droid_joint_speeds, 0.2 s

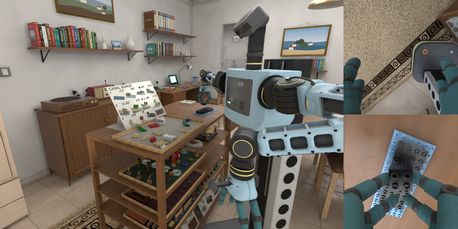R joints -62 35 98 91 -114 114 150, -11 -685 90, 1 1 -100, 85 -53 0, 27, tips 19 -21 131, 19 22 131, -19 12 129, -19 -11 128. L joints 71 100 -93 137 -103 73 -52, 283 342 -1, 0 0 -100, 0 -100 0, 112, tips 19 66 131, 19 -66 131, -19 -66 131, -19 66 131. Torso joints 669. Base. Camera 544 734 421, -19 -94 -27, -98 20 -2

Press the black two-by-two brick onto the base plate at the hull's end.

[0.03, 0.27, 0.25, -0.82, -0.38, -0.06, -0.10, 0.90, 0.000, -0.005, 0.005, 0.000, 0.015, 0.005, 0.000, 0.018, 0.004, 0.000, -0.014, 0.005, 0.01, 0.01, 0.01, 0.01, 0.02, 0.02, 0.00, 0.00, 0.000, 0.000, 0.000, 0.000, 0.000, 0.000, 0.000, 0.000, 0.000, 0.000, 0.000, 0.000, -0.007, 0.000, 0.000, 0.00]
